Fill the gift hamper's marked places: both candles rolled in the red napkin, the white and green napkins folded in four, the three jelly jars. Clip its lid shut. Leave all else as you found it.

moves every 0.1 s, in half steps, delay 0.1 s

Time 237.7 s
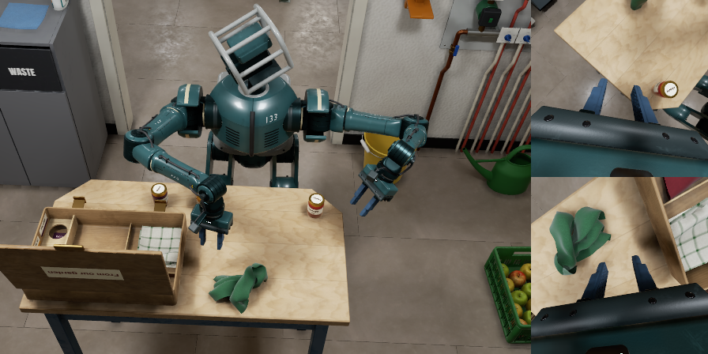C549 R473867501495599486403498525040e417822559 L579850527452584475451499587040e631840601

R543510500498468501500
R538510500498470501500
R523506501498480501500
R507502501
hold
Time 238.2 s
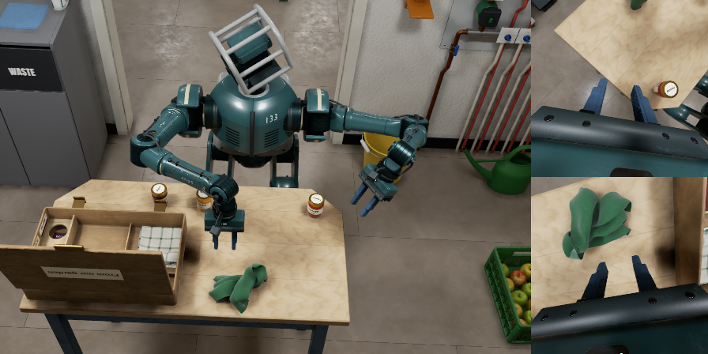C549 R482869501498599483400498501040e422823556 L579850527452584475451499587040e631840601

hold
R505504497494490497503
R512508496486478496496e482500505
R512510498485474497500
R511510499485474497495
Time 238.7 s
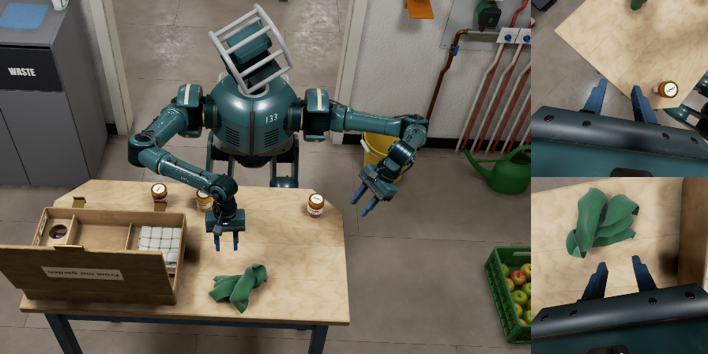C549 R484870501502597477400500491040e420824557 L579850527452584475451499587040e631840601

R511510499486474494505
R513508500486474494490
R513508500486474496500
R513510500486474496500
R512510501484474495500
